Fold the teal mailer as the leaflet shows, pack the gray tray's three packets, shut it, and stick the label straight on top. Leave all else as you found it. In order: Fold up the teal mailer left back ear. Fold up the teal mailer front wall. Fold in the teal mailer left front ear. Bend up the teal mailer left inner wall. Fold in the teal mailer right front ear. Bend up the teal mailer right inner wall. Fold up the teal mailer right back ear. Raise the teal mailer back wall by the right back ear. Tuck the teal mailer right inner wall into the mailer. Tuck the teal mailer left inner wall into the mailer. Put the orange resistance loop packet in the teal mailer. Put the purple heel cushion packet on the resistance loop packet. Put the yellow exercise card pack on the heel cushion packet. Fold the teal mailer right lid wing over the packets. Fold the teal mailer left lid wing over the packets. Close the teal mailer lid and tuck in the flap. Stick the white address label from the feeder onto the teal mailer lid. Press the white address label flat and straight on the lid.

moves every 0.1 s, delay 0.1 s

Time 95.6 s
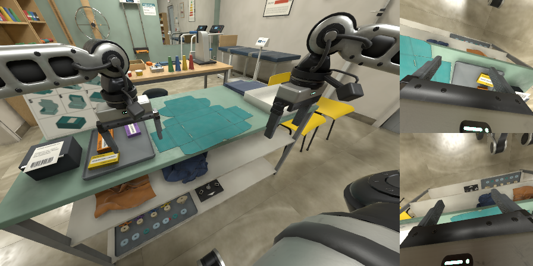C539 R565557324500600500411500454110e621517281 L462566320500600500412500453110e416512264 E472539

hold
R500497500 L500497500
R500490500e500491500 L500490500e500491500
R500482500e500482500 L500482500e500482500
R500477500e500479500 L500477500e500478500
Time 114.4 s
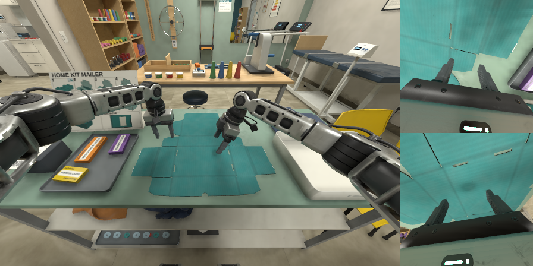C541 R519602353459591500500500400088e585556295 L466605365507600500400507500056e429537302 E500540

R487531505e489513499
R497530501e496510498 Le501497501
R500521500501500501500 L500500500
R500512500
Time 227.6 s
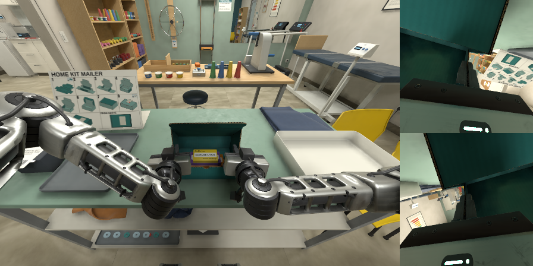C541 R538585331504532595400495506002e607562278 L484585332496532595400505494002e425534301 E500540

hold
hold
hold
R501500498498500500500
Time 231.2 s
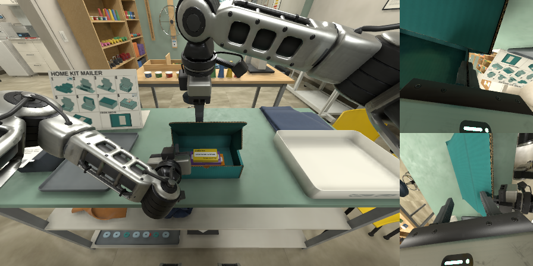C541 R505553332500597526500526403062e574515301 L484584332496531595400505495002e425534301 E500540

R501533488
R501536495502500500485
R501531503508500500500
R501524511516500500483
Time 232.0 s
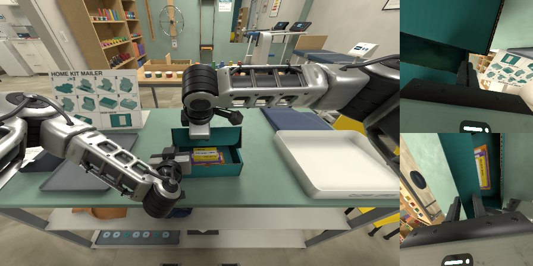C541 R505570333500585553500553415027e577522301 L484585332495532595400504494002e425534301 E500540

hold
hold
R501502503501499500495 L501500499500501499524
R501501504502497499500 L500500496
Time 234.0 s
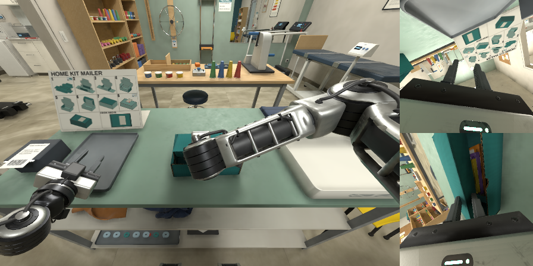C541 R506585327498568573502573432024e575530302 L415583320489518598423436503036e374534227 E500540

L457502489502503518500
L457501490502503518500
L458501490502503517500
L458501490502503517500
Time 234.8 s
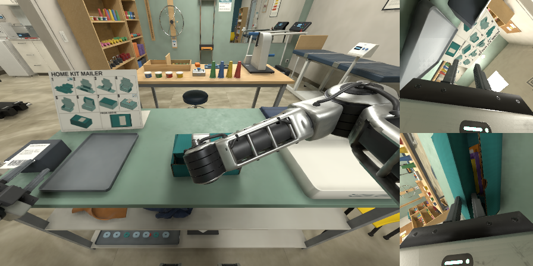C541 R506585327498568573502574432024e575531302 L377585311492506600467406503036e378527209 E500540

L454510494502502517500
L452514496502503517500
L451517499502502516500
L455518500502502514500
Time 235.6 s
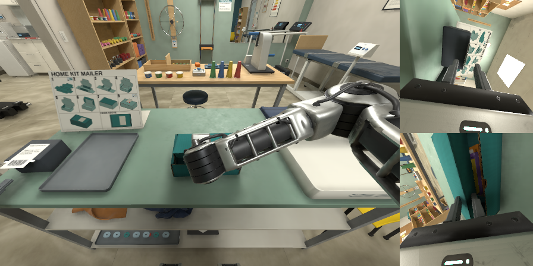C541 R506585327498568573502573432024e575531302 L349593309497500600500400500036e375532224 E500540

R501502499492500499500 L499500515
R501502496485500499510 L498500528
R501502495482501499500 L499501527
R501501494482501499511 L499500517500500500464
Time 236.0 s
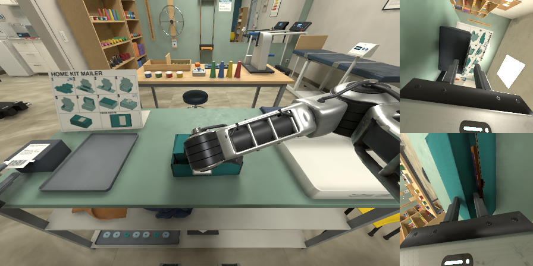C541 R506586325499580560502560420035e577530302 L349593318497500600500400500036e374534229 E500540

R501502493483500499500 L500500508
R500504493483500499507
R500506492482500499500e501500500 Le500500499
R500507493483500500506
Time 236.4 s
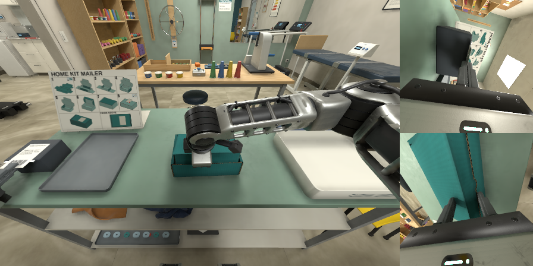C541 R506587322500593537503537407051e578530302 L349593320497500600500400500000e374534230 E500540

R500512495486500500500
R500517498490500500495
R500519499
R500516500499500500500 L500499500
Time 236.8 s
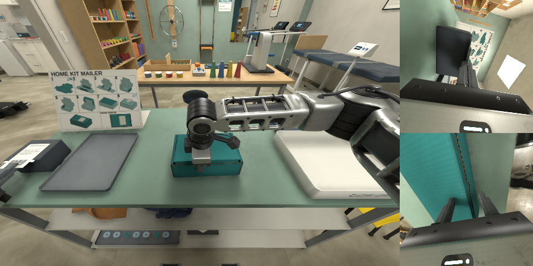C541 R506593321499597523503523403052e578534302 L349593320497500600500400500000e374534230 E500540

R500510500 L500492500
R500502500 L500484499
R500490498498500499500 L500480497
R500476496496500499507 L500478496
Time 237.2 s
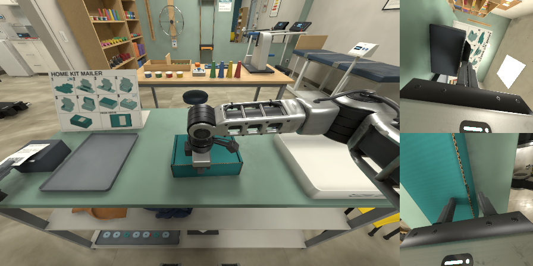C541 R506593320500598522503522402052e578534302 L349587319496500600500400500000e375532225 E500540

R500468496496500500500e500492501 L500476494e503487481
R501470497497500500500e501484499 L501477492e500491491
R501482498498500500500 L501486495e502493489
hold
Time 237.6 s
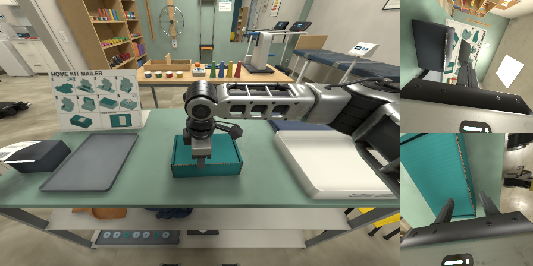C541 R506581319500598518503518402060e578528302 L349578317497500600500400500000e375527218 E500540

hold
L500500500
hold
hold
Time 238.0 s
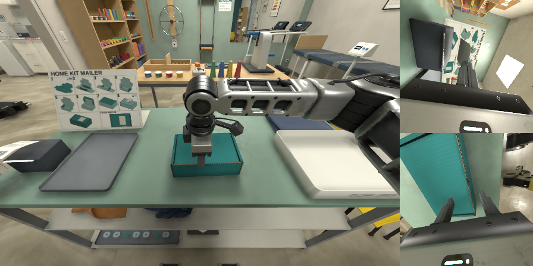C541 R506581319500598517503517402060e578528302 L349578317497500600500400500000e376527217 E500540

R513498515498500500460 L523500503
R527495530495500500460 L546500505
R533494535494500500461 L555499506
R532494534494500500500 L554500506
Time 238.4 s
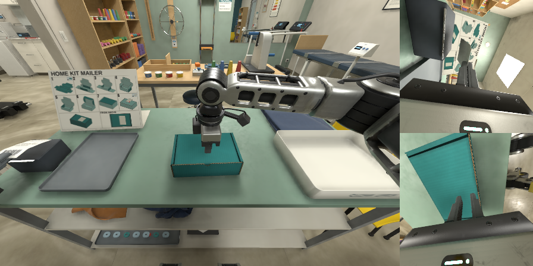C541 R515579329500599511503511401000e584528300 L365578319496500600500400500000e376526214 E500540

R531494534495500500500 L554501507
R533495535495499499500 L554500507e499507503
R532495535495499499500e502497499 L554499507
R529494532495500500500e499496500 L554500506
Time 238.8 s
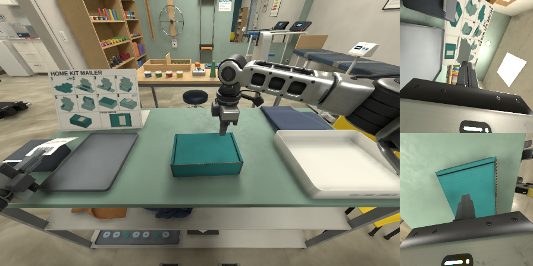C541 R530577344500600503504503400000e587528299 L388578321496500600500400500000e376528216 E500540

R519496520497500500500e497495501 L554500506
Re498498501 L554500507
L554500507
L554500506
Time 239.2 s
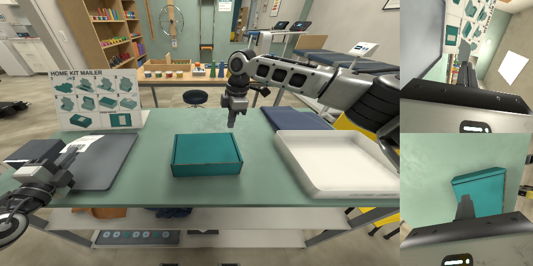C541 R534576349500600500504500400000e586527299 L412578324496500600500400500000e374533229 E500540

L554500506
L554499507
L554500507e515524558
L554500506e522524560
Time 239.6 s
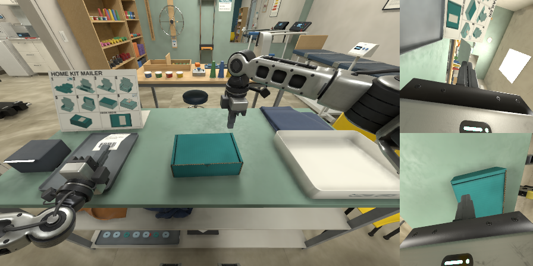C541 R534576349500600500504500400000e586527299 L436578326496500600500400500000e378543251 E500540

L555499506
L555500506
L554501505e541527549
L554501504e546525544
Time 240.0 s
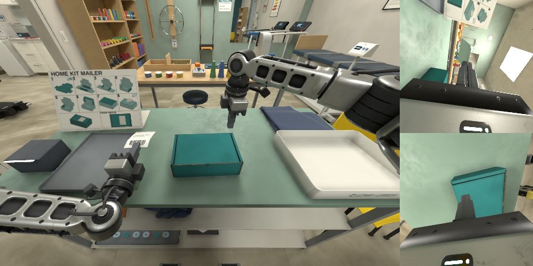C541 R534576349500600500504500400000e586527299 L460578328496500600500400500000e394554275 E500540

L555500503
L555500501e549533524
L555501500e548540510
L554502500e549543500
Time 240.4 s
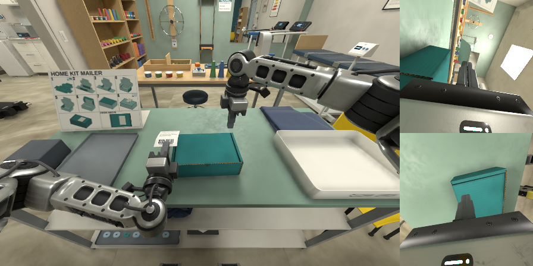C541 R534576349500600500504500400000e586527299 L484578329496500600500400500000e415569286 E500540

L554501501e550541494
L555501501e551537489
L554501500e552531486
L550504500e548520490
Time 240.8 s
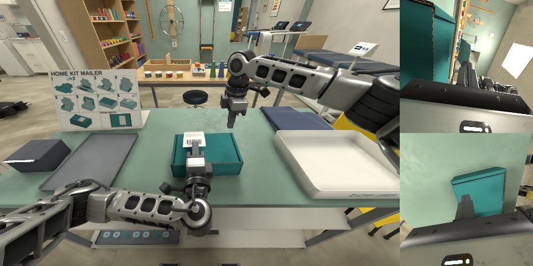C541 R534576349500600500504500400000e586527299 L507579329496500600500400500000e438585281 E500540

L533512500
L514519500
L503519500
L501514500
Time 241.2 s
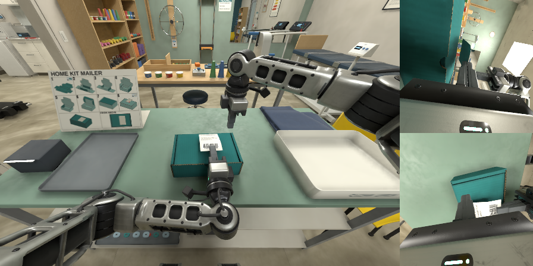C541 R534576349500600500504500400000e586527299 L516585329496500600500400500000e447588279 E500540

L500508500
hold
hold
hold
R482507499
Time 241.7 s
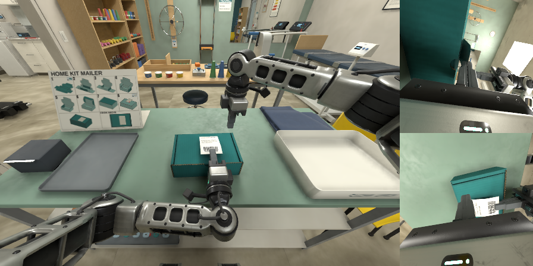C541 R534576349500600500504500400000e586527299 L516587329497500600500400500000e446589278 E500540

R465513499
R458517498
R462519498
R475525499
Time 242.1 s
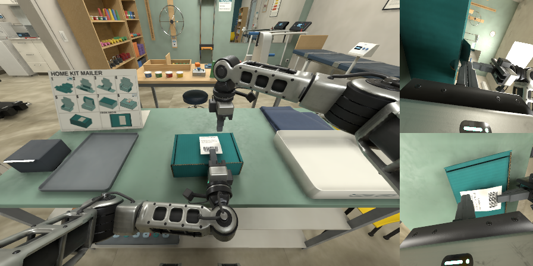C541 R520582348500600500504500400000e574531302 L516587329497500600500400500000e446589278 E500540

R488529500
R497524500
R500515499 L500500500500500500514
R501506500e501500500 L500500500500500500509
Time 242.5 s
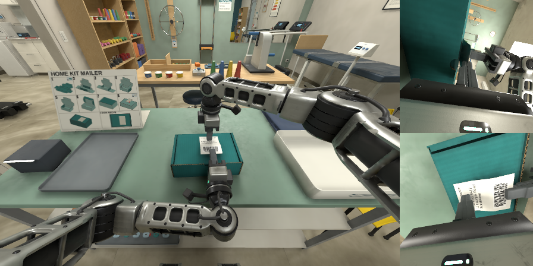C541 R515592348500600500504500400000e571536303 L516587329497500600500400500000e446589278 E500540

hold
hold
hold
hold
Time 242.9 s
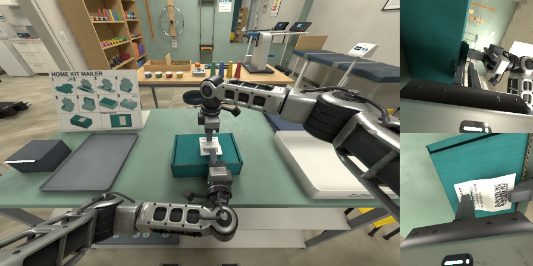C541 R515592348500600501504501400000e571535303 L516588329497500600500400500008e446589278 E500540

L500499499
L500498489
L499496478e501509490
L491492475e493515482
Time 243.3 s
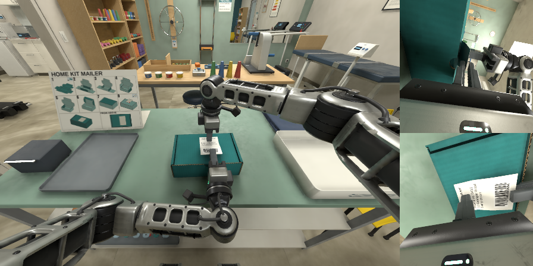C541 R515592348500600501504501400000e572535303 L516587325497500600500400500008e446591276 E500540

R501504499 L479488479e482516475
R501494498 L464485486e469513473
R501483495499500500528 L454483491500500500536e458504480
R500482485500500500500 L449486495e451493488
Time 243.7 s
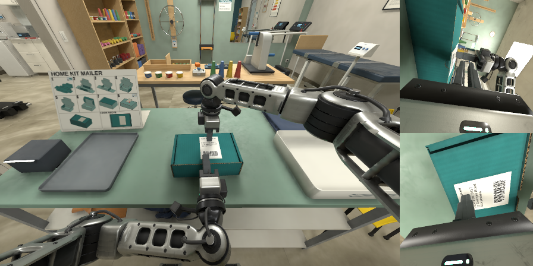C541 R516590348500600500504500400003e572533303 L505581317497501600500400501008e433595266 E500540

R501491476 L448490497e447485491
R502499473 L447493499e445480489
R502502474 L451495500e448477486
R501508482 L469497500e469484490
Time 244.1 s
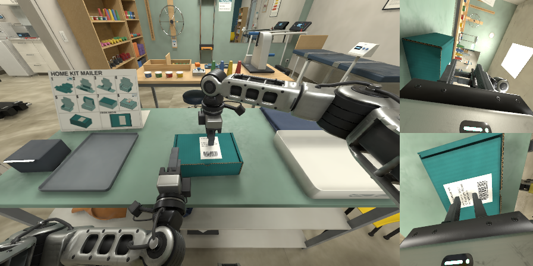C541 R516587338500600501504501400028e579532301 L482577316497500600500400500044e410587261 E500540

R500513491 Le490494497
R500516497
R500515499
R500510500 L500501500
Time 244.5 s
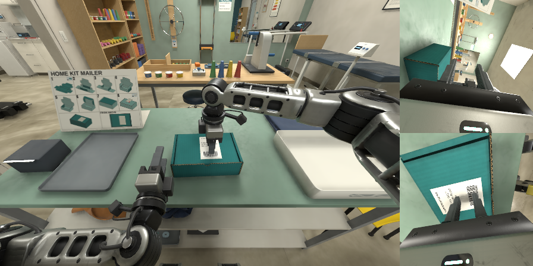C541 R516592334500600500504500400028e580535301 L477576316497500600500400500044e407585260 E500540

R500503500 L500501500
R502487500
R506469501499500500538
R518465502e514481496
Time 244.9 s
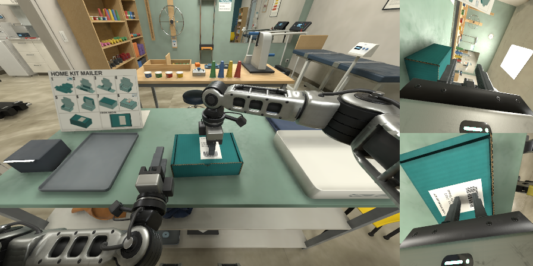C541 R517588334500600500504500400028e581532301 L477576316497500600500400500044e407585260 E500540

R531473503e524485492
R540480504e529489489
R543483505
R543484505
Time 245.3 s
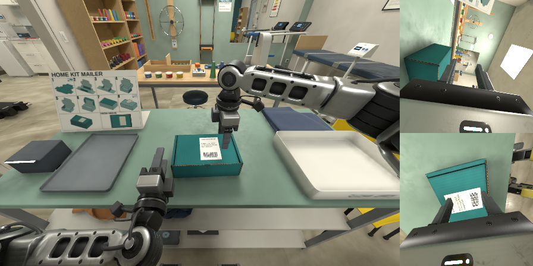C541 R531578335500600500503500400066e593528296 L477577316497500600500400500044e407586260 E500540

R543484505
R543485504
R539486504
R524491503
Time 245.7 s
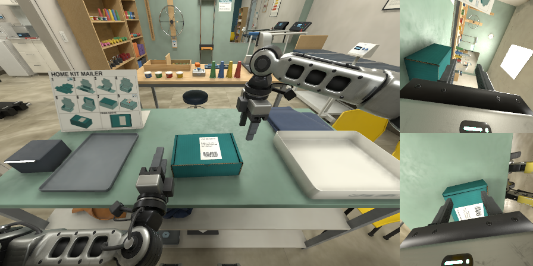C541 R549571337500600500504500400066e604526289 L477577316497500600500400500044e407586260 E500540

R508497501
hold
R500500500
hold
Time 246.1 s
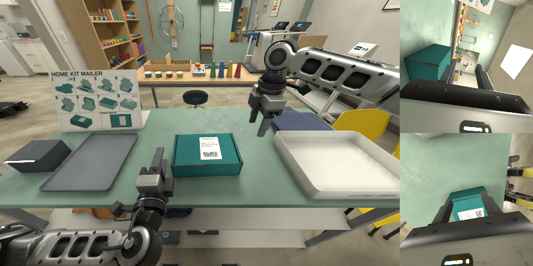C541 R553569337500600500504500400066e605526288 L477577316497500600500400500044e407586260 E500540

hold
hold
hold
hold
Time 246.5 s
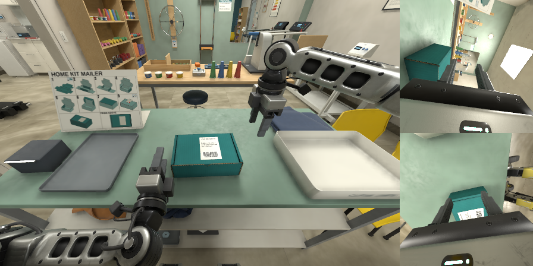C541 R553569337500600500504500400066e605526288 L477577316497500600500400500044e407586260 E500540

hold
hold
hold
hold
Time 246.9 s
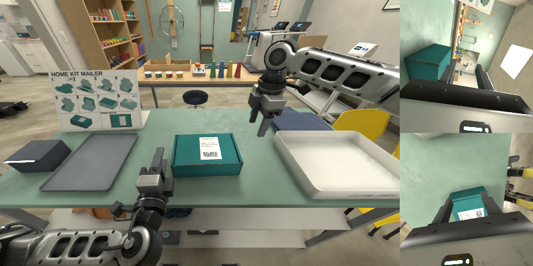C541 R553569337500600500504500400066e605526288 L477577316497500600500400500044e407586260 E500540

done
